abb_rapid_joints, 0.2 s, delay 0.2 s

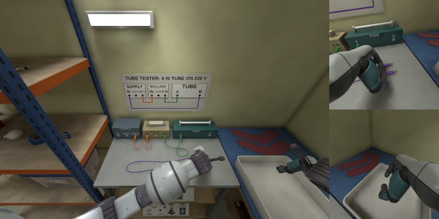R joints 36 73 -40 123 25 -74 117, 617 -425 180, 36 22 -91, 53 -85 0, 14, tips 24 34 133, 26 83 135, 9 54 92. L joints 34 13 -48 103 -7 -76 84, 653 -89 25, 18 -38 -91, -90 -43 0, 11, tips 24 -36 133, 26 -81 135, 9 -54 93. Torso joints 541. Base. Head 17 35. Camera 148 25 737, 78 23 -57, 29 -96 0
T_ROB_R: MoveAbsJ [36.3,73.2,-39.9,123.4,25.4,-74.3,117.2], vmax, fine, tool0;
T_ROB_R: g_MoveTo 14.4;
T_ROB_R: Set_thumb [23.7,33.8,133.0];
T_ROB_R: Set_index [25.6,82.8,134.9];
T_ROB_R: Set_middle [8.9,54.4,92.3];
T_ROB_L: MoveAbsJ [34.3,12.8,-47.6,102.6,-6.5,-76.5,84.3], vmax, fine, tool0;
T_ROB_L: g_MoveTo 11.4;
T_ROB_L: Set_thumb [24.4,-35.9,133.1];
T_ROB_L: Set_index [26.3,-81.0,135.2];
T_ROB_L: Set_middle [8.7,-54.5,92.9];
Set_torso [541.0];
Set_base [0.0,0.0,0.0];
Set_head [16.7,35.0];

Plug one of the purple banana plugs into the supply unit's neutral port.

T_ROB_R: MoveAbsJ [36.3,73.2,-39.9,123.6,25.3,-74.4,117.2], vmax, fine, tool0;
T_ROB_R: g_MoveTo 14.5;
T_ROB_R: Set_thumb [23.8,34.0,133.0];
T_ROB_R: Set_index [25.7,83.3,134.8];
T_ROB_R: Set_middle [8.9,54.8,91.9];
T_ROB_L: MoveAbsJ [34.9,11.2,-48.6,99.5,-7.5,-74.7,85.6], vmax, fine, tool0;
T_ROB_L: g_MoveTo 11.3;
T_ROB_L: Set_thumb [24.5,-35.8,132.3];
T_ROB_L: Set_index [26.3,-81.1,135.2];
T_ROB_L: Set_middle [8.7,-54.5,93.0];
Set_base [-0.1,-0.1,0.0];
